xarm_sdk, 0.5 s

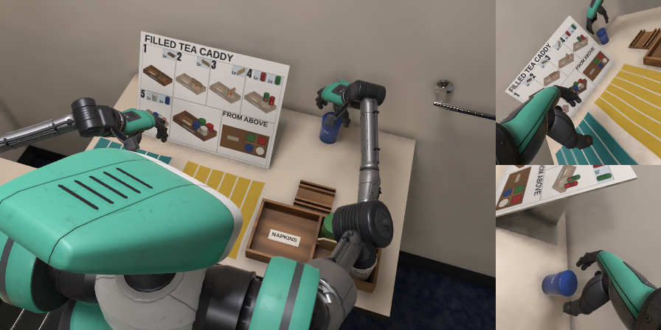R 717 -192 108, 21 -14 -97, 57 82 0, 78, tips 15 1 124, 24 93 125, 6 93 125, -10 40 66, -21 39 60. L 410 220 183, 1 0 -100, -93 38 0, 70, tips 15 -4 125, 24 -89 125, 6 -89 126, -10 -41 66, -22 -39 60. Base. Camera -155 -214 1072, 54 17 -82, 30 -95 0
right.set_servo_cartesian([717.5, -192.0, 108.2, 179.8, 14.8, 145.4])
right.set_gripper_position(687)
right.move_thumb(15.2, 0.5, 124.4)
right.move_index(23.5, 93.1, 125.3)
right.move_middle(6.5, 93.0, 125.3)
right.move_ring(-9.9, 39.9, 66.4)
right.move_little(-21.4, 39.4, 59.7)
left.set_servo_cartesian([410.1, 219.9, 183.1, -179.7, 0.2, -112.1])
left.set_gripper_position(617)
left.move_thumb(15.2, -4.2, 124.6)
left.move_index(24.0, -88.8, 125.4)
left.move_middle(6.1, -89.0, 125.5)
left.move_ring(-10.2, -40.6, 65.9)
left.move_little(-21.5, -39.2, 59.9)
base.move(0.0, 0.0, 0.0)

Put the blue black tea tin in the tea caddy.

right.set_servo_cartesian([719.5, -190.1, 81.9, 179.8, 14.8, 145.4])
right.set_gripper_position(685)
right.move_thumb(15.2, 0.3, 124.4)
right.move_index(23.5, 93.3, 125.3)
right.move_middle(6.4, 93.2, 125.3)
right.move_ring(-9.9, 39.8, 66.4)
right.move_little(-21.3, 39.4, 59.7)
left.set_servo_cartesian([410.2, 220.1, 183.0, -179.7, 0.2, -112.1])
left.set_gripper_position(616)
left.move_thumb(15.2, -3.8, 124.7)
left.move_index(23.9, -88.5, 125.3)
left.move_middle(6.0, -89.2, 125.5)
left.move_ring(-10.2, -40.6, 65.3)
left.move_little(-21.3, -39.3, 60.0)
